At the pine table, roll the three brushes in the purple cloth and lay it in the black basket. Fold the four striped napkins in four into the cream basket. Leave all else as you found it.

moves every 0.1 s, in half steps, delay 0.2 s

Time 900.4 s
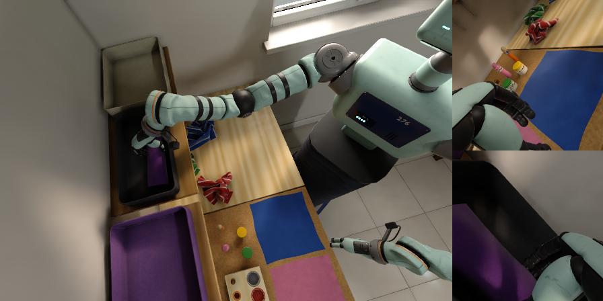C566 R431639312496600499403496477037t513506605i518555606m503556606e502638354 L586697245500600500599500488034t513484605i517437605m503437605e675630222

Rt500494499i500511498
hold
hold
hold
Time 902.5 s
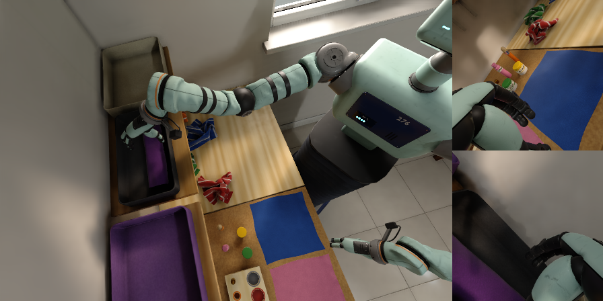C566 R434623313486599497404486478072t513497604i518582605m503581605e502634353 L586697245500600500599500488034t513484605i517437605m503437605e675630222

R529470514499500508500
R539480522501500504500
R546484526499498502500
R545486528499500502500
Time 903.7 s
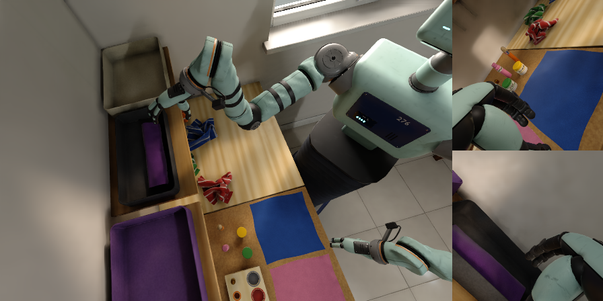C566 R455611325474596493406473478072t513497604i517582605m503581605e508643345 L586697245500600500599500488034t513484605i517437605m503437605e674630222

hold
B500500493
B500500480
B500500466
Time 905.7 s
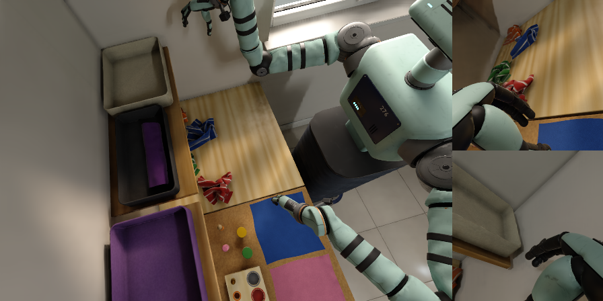C566 R467612413475596508408474529072t513497604i517582605m503581605e523643403 L540697278500600500579500439034t513484605i517437605m503437605e604630212

R527580457500474494500t500513500i500487500m500487500 L480508508
R528582455501472492500t500504500i500497500m500496500e531570477 L481506506
R528582455500474494500t500509500i500495500m500498500 L481506506499498502500
R528582455500474494500t500502500i500498500m500498500 L483506507
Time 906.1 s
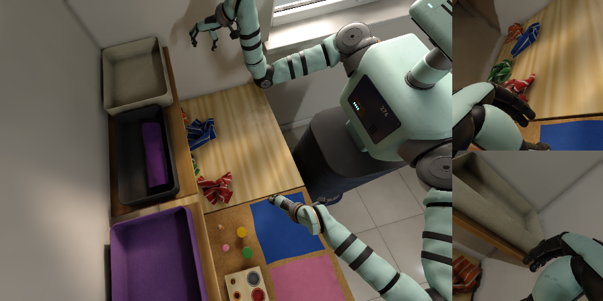C566 R472626405477597504404476514049t513508604i517570605m503570605e527654397 L536699279501600500580500440033t513483605i517438605m503438605e601632213

R528582455499472491500t500504500i500495500m500495500 L483506507500498500500
R528580455499472491500t501510499i500493500e544564526 L483506507500498500500
R528582455500474494500t500501500i500498500m500499500e549562542 L481508506499498502500
R527584457498472493500t500506500i500496500m500498500e553558531 L480508508499498502500
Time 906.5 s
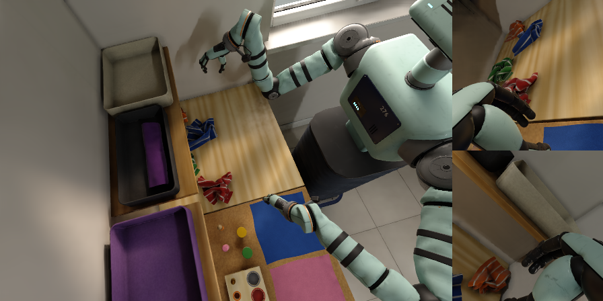C566 R478645395481598500402481494042t513512604i517567605m503567605e536669395 L531701280501600500581500441032t513483605i517438605m503438605e598634215

R527582457498472493500t500496500i500502500m500499500 L480506508
R528584455498472493500t500497500 L481506506500498500500
R527582452498472493500e551540530 L481506506
R525578451500472494500e546530539 L481508506499498502500
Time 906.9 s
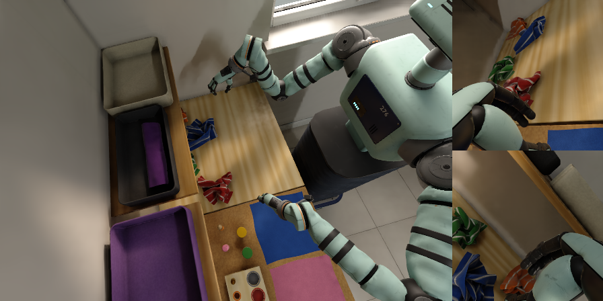C566 R484663385486599498404486474036t513516604i517564605m503565605e547682402 L527704282500600500581500442032t513483605i517438605m503438605e594637217

R523570451500472494500e537524521 L480510508499496502500
R519562445501474496500 L479510512
R516558440501474496500 L477512511500498500500
R515554442501472496500 L477512511500498500500
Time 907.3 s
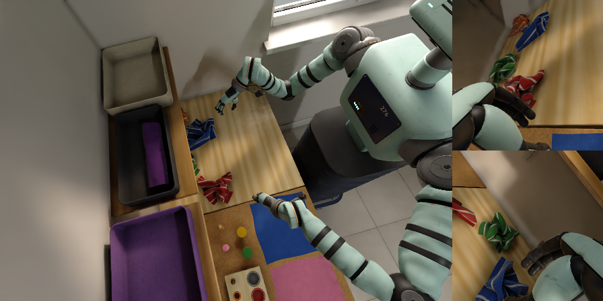C566 R489680374491600496411490455040t513513604i517566605m503565605e558690407 L522706283500600500583500444032t513483605i517438605m503438605e590640219

R515556444501472496500 L478512514
R515556444501474496500e506502515 L480512514499498502500
R517556444501474496500e501500515 L478512514499496502500
R517558444501474496500 L478512514
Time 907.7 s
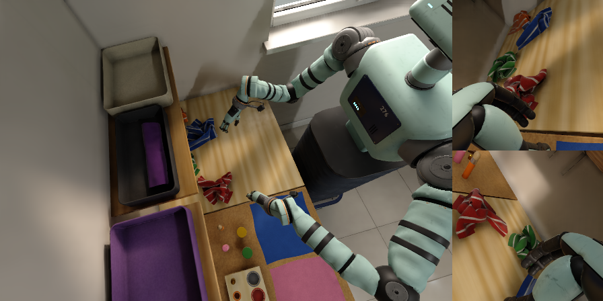C566 R492693361495600497422494438040t513513604i517566605m503565605e562693406 L516710286500600500583500445032t513483605i517438605m503438605e585643223

R515558442501474496500 L479510512500498500500
R515556442503474499500 L477510511
R515554444503474499500e490494492 L477512511499498502500
R514550448501474496500e479488499 L480510510
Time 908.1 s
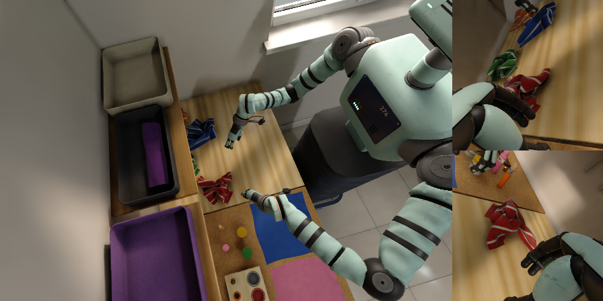C566 R495707348498600498436498423040t513513604i517566605m503565605e563693406 L511713288500600500584500446032t513483605i517438605m503438605e581646227

R508530469501484498500e485490499 L489504507500498500500
R503508492
hold
hold
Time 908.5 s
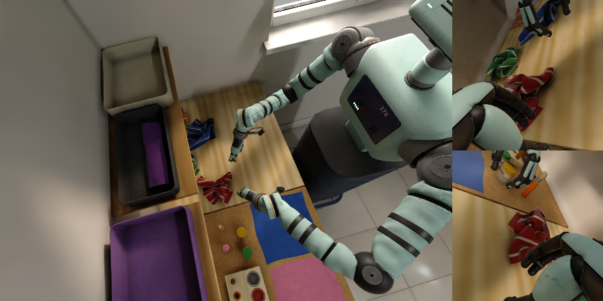C566 R497716339500600500448500415040t513513604i517566605m503565605e560692405 L507715290500600500585500447032t513483605i517438605m503438605e578648230

hold
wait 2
R499496502
hold
hold
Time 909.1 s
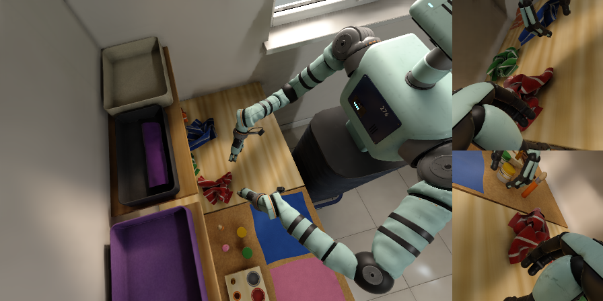C566 R497716339500600500448500415040t513513604i517566605m503565605e560692405 L507715290500600500585500448032t513483605i517438605m503438605e578648230

hold
R493504489500512500500t500502500i500499500
R485512476500522500500t500508500i500495500m500498500e492496480
R484514471500526500500t500502500i500498500m500499500e484492486
R484514471500528500500t500508499i500495499m500497500e480490489
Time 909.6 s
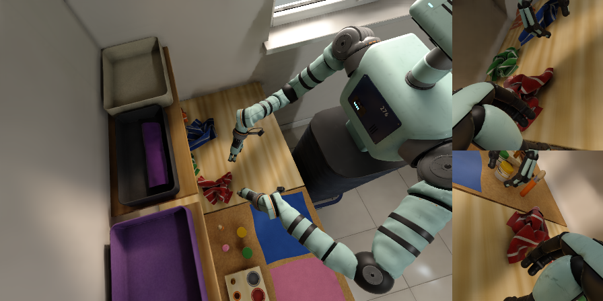C566 R496717338500600500444500417039t513513604i517566605m503565605e560691404 L508715290500600500585500448032t513483605i517438605m503438605e578648230

R482512471499528502500t500498500i500501500m500499500e480488485
R482512471499526502500e480486483
R484512471499526502500m500501500e479484480
R484514473498526499500e481484476
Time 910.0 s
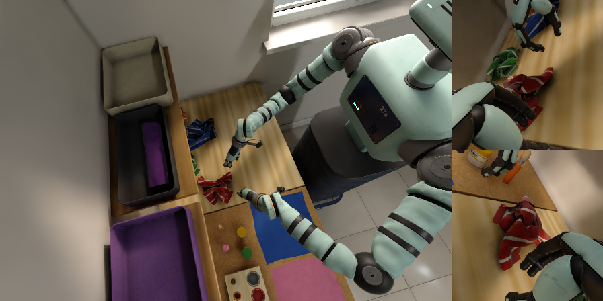C566 R492720332500600500430500428031t513519604i517562605m503563605e556689400 L507715290500600500585500448032t513483605i517438605m503438605e578648230

R482514473500528500500e479482474
R483514475499526502500t500499500e479482474
R489516482499514502500e482486483
R494518492e488488492
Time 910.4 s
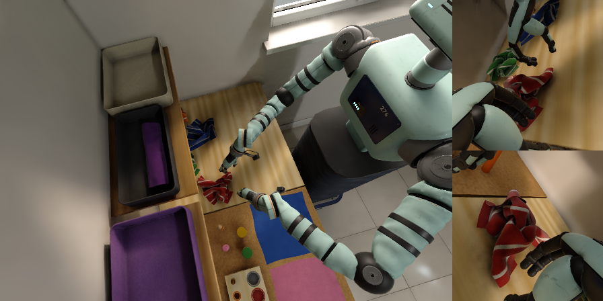C566 R488724325500600500416500446035t513516604i517564605m503564605e552686395 L508715290500600500585500448032t513483605i517438605m503438605e578648230

R495520496e492492493
R497520497e494494492
R499516497
R500512500
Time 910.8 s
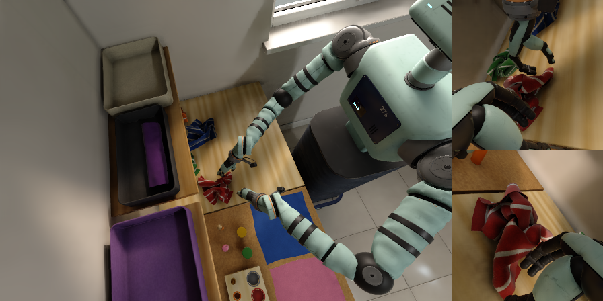C566 R485729322500600500412500452036t513515604i517564605m503564605e549683393 L507715290500600500585500448032t513483605i517438605m503438605e578648230

R502512501
R504508501
R503504503500502500500
hold
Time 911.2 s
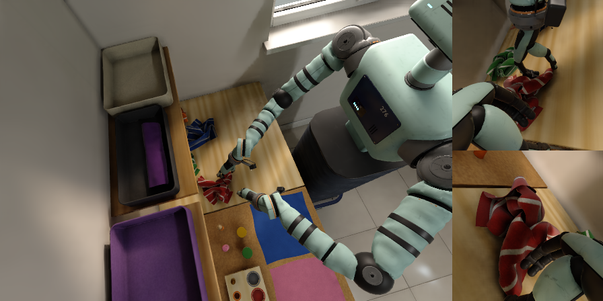C566 R485733321500600500412500452036t513515604i517564605m503564605e549683392 L507715290500600500585500448032t513483605i517438605m503438605e578648230

R501502503
hold
Rt500503500i501498500m500498500
Rt500505500i500495500m500495500
hold
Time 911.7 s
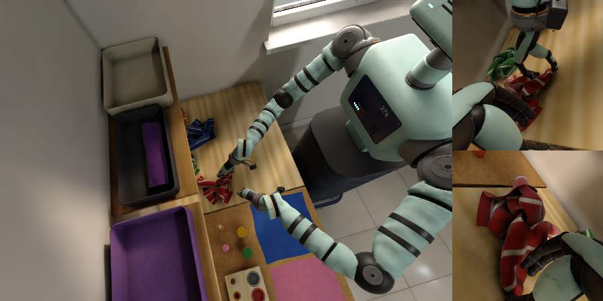C566 R485733321499600500412499453036t513515604i517564605m503564605e549683391 L508715290500600500585500448032t513483605i517438605m503438605e578648230

Rt500504500m500495500
Rt500504500i500495500m500495500
Rm500495500
Rt500504500i500495500m500495500
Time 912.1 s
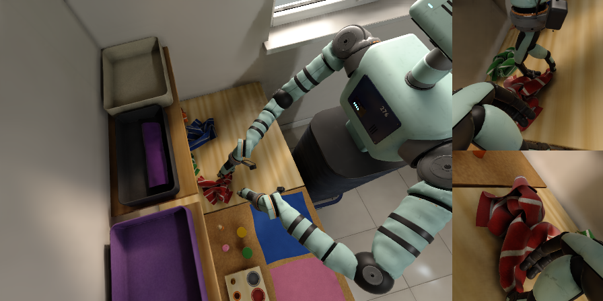C566 R485733321499600499412499453027t513520604i517561605m503559605e549683391 L508715290500600500585500448032t513483605i517438605m503438605e578648230

Rt500504500i500495500m500495500
Rt500504500i500495500m500495500
Rt500504500i500495500m500495500
Rt500504500i500494500m500495500
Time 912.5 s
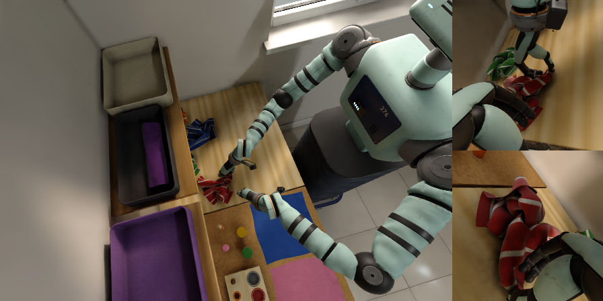C566 R485733321499600499412499453019t513524604i517558605m503553605e549683391 L508715290500600500585500448032t513483605i517438605m503438605e578648230

Rt500505500i500493500m500495500
Rt500505500i500499500m500495500
Rt500505500m500495500
Rt500505500m500495500
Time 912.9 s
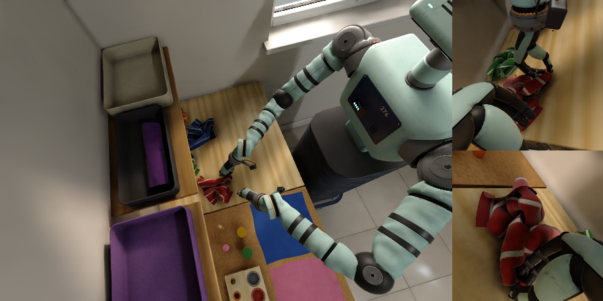C566 R485733321499600499412499453011t513527605i517554606m503548605e549683391 L508715290500600500585500448032t513483605i517438605m503438605e578648230

Rt500505500m500495500
Rt500505500m500495500
Rt500506500
Rt500507499m501498499
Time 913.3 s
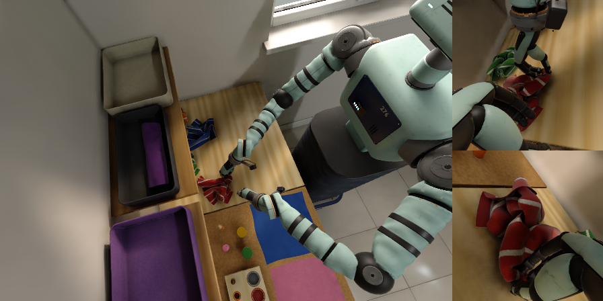C566 R485733321499600500412499452003t513532605i517553605m503542606e549683391 L508715290500600500585500448032t513483605i517438605m503438605e578648230

Rt500508497i500495499m501496498
Rt500512495i500492498m501494497
Rt501515494i500490497m501493497
hold
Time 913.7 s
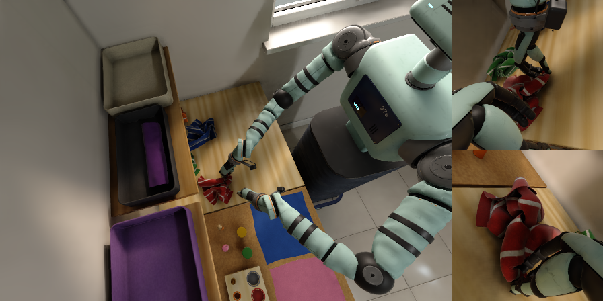C566 R485733321499600500412499452002t513533606i517554606m503542606e549683391 L508715290500600500585500448032t513483605i517438605m503438605e578648230

hold
hold
hold
R503498503 L494500504t500496500i500503500m500503500
R503494505 L489504509500502500500t500494500i500505500m500505500
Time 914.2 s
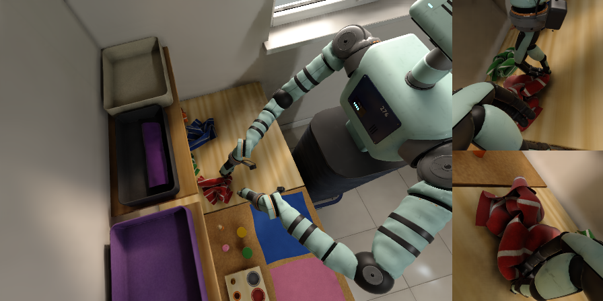C566 R485733321499600500412499452000t514533605i518549605m505541606e549683391 L508715290500600500585500447032t513483605i517438605m503438605e578648230

R503490505 L488504511499504502500i500505500m500505500
R503488505 L490502511499504502500t500498500i500501500m500501500
R503486505 L490502509500504500500t500493498i500504499m500502499
R503486505e490492509 L489504509t500499500i500502500m500502500
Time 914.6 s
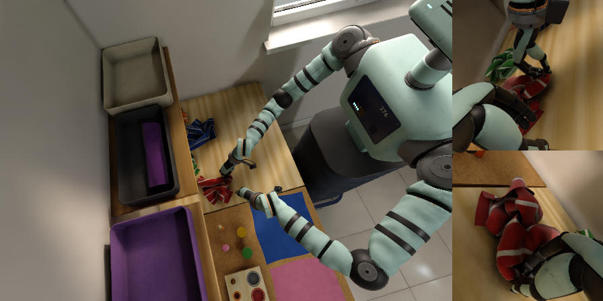C566 R485732322500600500412500453000t514533605i518549604m505542607e550684392 L505717291500600500584500446023t513478605i517442605m503443605e576649232

R503488505e489490509 L488504511500504500500t500495499i500504500m500502500
R503486505 L488504511t501492498i500506499m500503500
R503484516500498500500 L487504508500504500500t500502500i501500500m500501500
R506484527500496500500 L487504508i500498500m500499500
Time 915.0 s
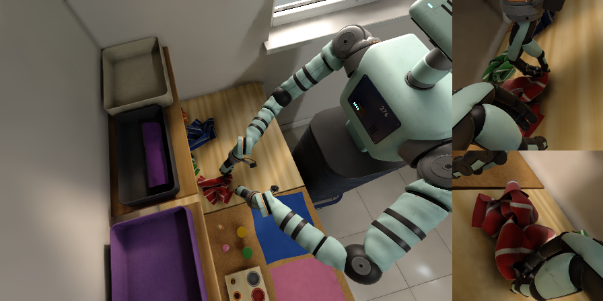C566 R485730323500600500412500453000t514533605i518549604m505542607e548683394 L502718293500600500582500443017t513474604i517445605m503444605e574650235

R509482530498494499500 L487504508499502502500
R508482532500494500500 L487506508499504502500
R506482532500496500500 L487506508500504500500
R507482530500496500500 L487506508500504500500
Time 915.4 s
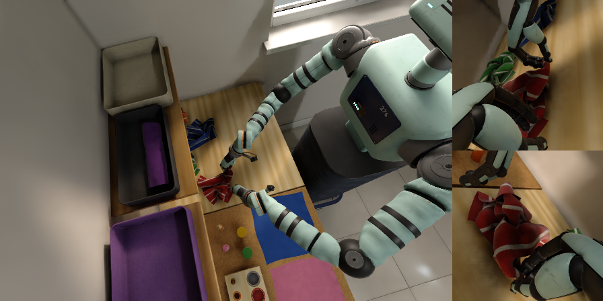C566 R486727328500600499414499450000t514533605i518549604m505542607e549684399 L499720294500600500581500441019t513476604i518445605m503444605e571651238

R507482530500496500500 L487506506m500501500
R505482529500496500500 L487506506499504502500
R506482532501496498500 L487506506
R507484530501496498500 L489504509500502500500
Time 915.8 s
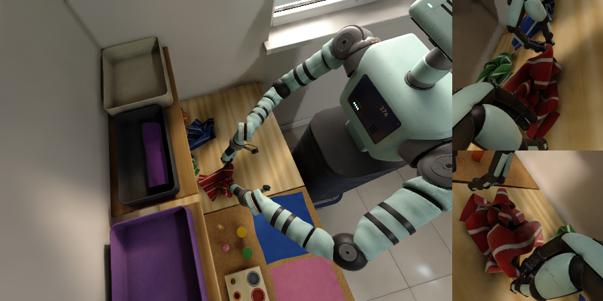C566 R487723335499600499415499447000t514533605i518549604m505542607e550684406 L495722296500600500579500439020t513477604i517444605m503444605e569652242

R505488516 L494500506500502500500
L499498502
hold
hold
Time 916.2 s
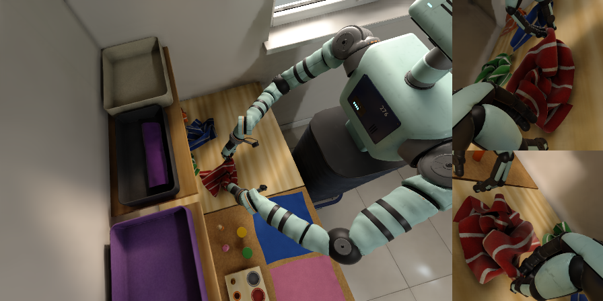C566 R488721339500600500416500445000t514534605i518549604m505542607e550684411 L493723297500600500578500438020t513477604i517444605m503445605e567653245

hold
hold
hold
hold
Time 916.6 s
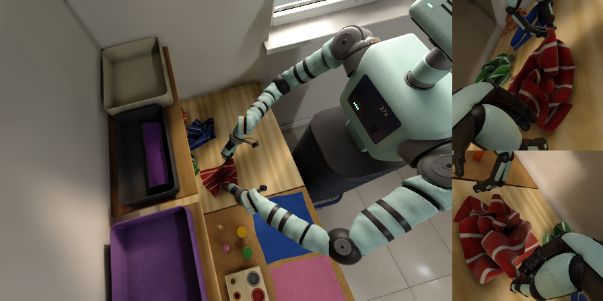C566 R488721339500600500416500445000t514534605i518549604m505542607e550684411 L493723297500600500578500438020t513477604i517444605m503445605e567653245

hold
L502504511500492500500t500498500i500502500m500502500
L504510525500484500500t500496500i500504500m500505500
L505512529500482500500
L504514527500482500500t500497500i500504500m500505500
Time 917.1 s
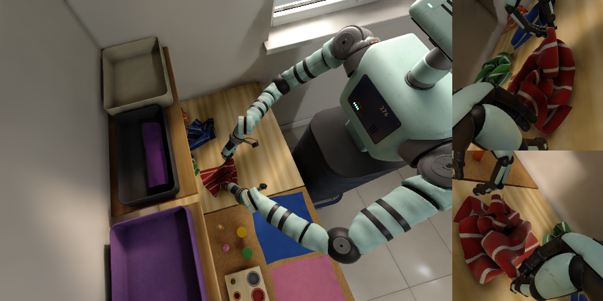C566 R488721339500600500416500445000t514534605i518549604m505542607e550684411 L493724299500600500581500441018t513476604i517445605m503446605e567653245

L504514527499482502500t500497500i500504500m500505500
L506514525499484502500t500497500i500504500m500505500
L505512516500490500500t500497500i500504500m500505500
L503510510t500497500i500505500m500505500
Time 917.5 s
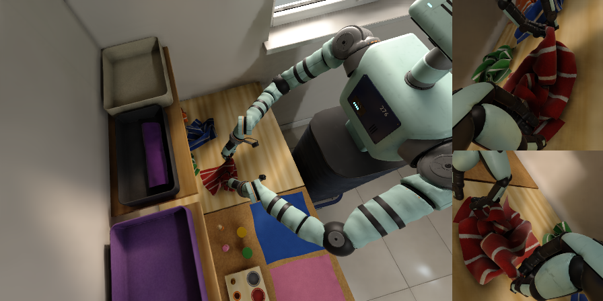C566 R488721339500600500416500445000t514534605i518549604m505542607e550684411 L493728304500600500587500451010t513473604i517449605m503451605e566657249

L501510503t500497500i500505500m500505500
L502510501t500496500i500505500m500505500
L502508501i500505499m500505500
L502506501t500496500i500505499m500504500
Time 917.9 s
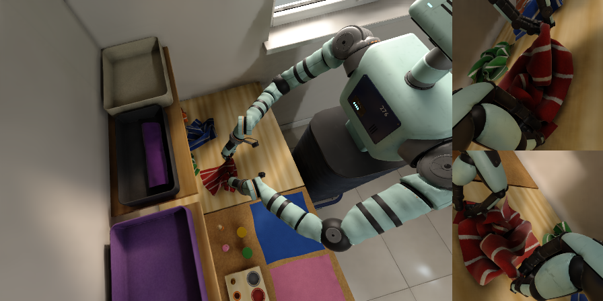C566 R488721339500600500416500445000t514534605i518549604m505542607e550684411 L493731307500600500589500455000t513469604i517455605m503458605e566660252

L504504501t500496500i500505499
L504504501t500495500
Lt500494500
L503504499t500493499
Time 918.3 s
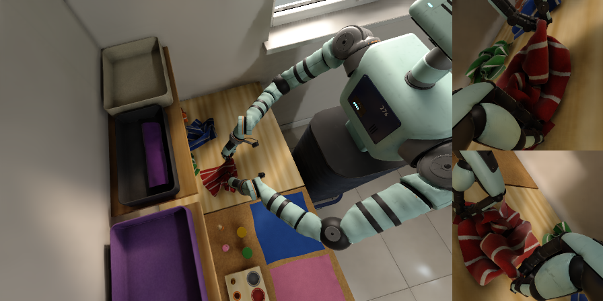C566 R488721339500600500416500445000t514534605i518549604m505542607e550684411 L493733307500600500589500455000t513467605i518458605m503462605e567661253

Li500502499
Lt501492497i499505498m500502499
R501498503500498500500 Lt502488495i499508497m501504498
R508500509500494500500 L511504498500504500500t502486494i499509496
R514504515500490500500 L520504496500510500500
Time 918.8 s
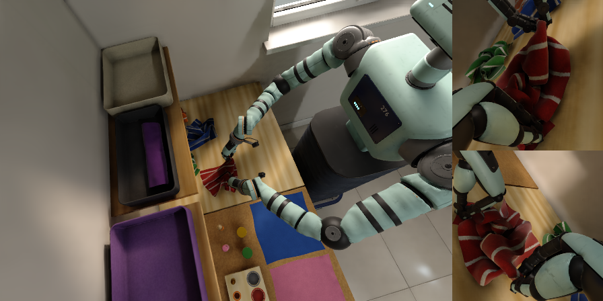C566 R488721339500600500416500445000t514534605i518549604m505542607e550684411 L493732307500600500589500455000t512466606i518459605m503462605e566661253

R515504518500490500500 L523502495500512500500
R517504518500490500500 L525502494500510500500
R517504518500488500500 L525502494500510500500t501489496i497508497
R517504518500488500500 L525502494500512500500e503490484
